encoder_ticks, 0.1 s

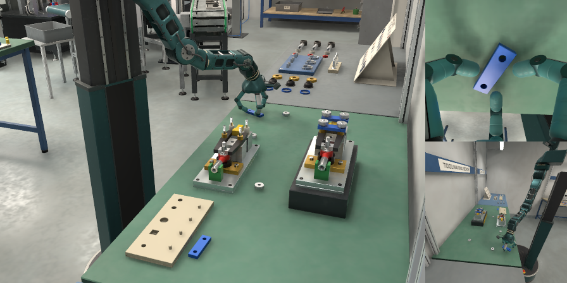R joints -82 22 59 10 -42 165, 138 477 10, 0 0 -100, 3 -100 0, 47, tips 0 -32 137, 28 16 136, -27 16 136. Torso joints 837. Base. Camera 1329 -767 699, -68 59 -43, 66 75 -2
1121,2293,2722,2162,1573,3920,47,0,-32,137,28,16,136,-27,16,136,837,0,0,2048

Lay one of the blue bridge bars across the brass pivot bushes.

1121,2301,2684,2169,1604,3909,48,0,-32,137,28,16,136,-27,16,136,837,0,0,2048
